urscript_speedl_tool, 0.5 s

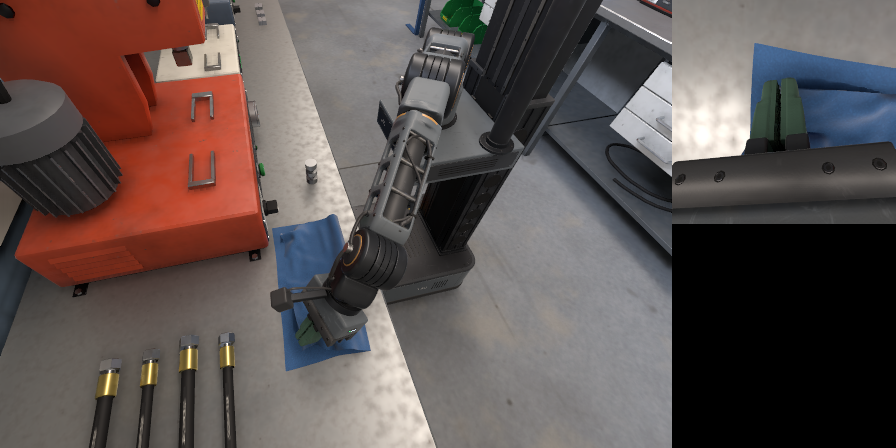R -40 539 170, -51 81 -30, -50 0 87, 2. Camera 578, 1 80 60, 100 -1 0

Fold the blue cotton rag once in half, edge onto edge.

speedl(in_tool([0.024, 0.008, 0.019, -0.03, 0.21, 0.03]), a=5)
rq_move(255)
